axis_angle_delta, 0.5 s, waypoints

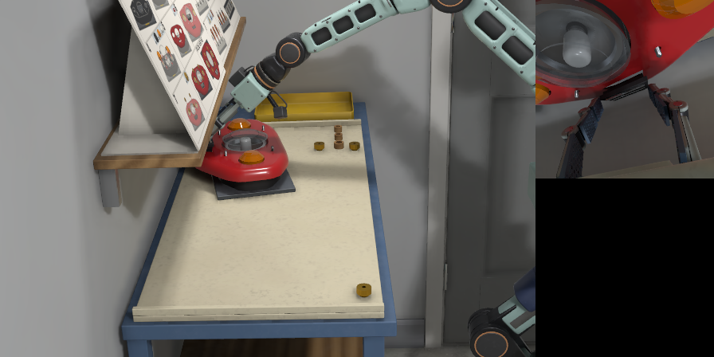R 805 -157 113, 73 -12 -68, 15 99 -1, 78. Base. Camera 524 1719 809, 7 -91 -40, -100 -6 -5

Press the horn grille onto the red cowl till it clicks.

position: 0.0 0.2 0.0; rotation: -0.05 -0.98 0.20 3.3; gripper: 6.7
base: 0.0 0.0 0.0
